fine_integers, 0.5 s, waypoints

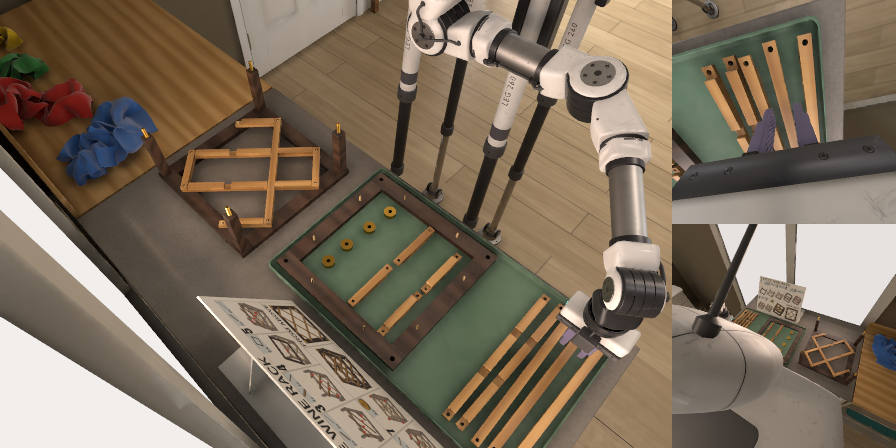R 532 594 55, 0 0 -100, -1 100 0, 25. Base. Camera 1024 527 934, -35 -41 -84, -72 70 -4
53171,59387,5519,-148,31409,-12,2500,0,0,0

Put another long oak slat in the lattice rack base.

53308,59711,2084,-118,31428,16,2500,-3,0,0
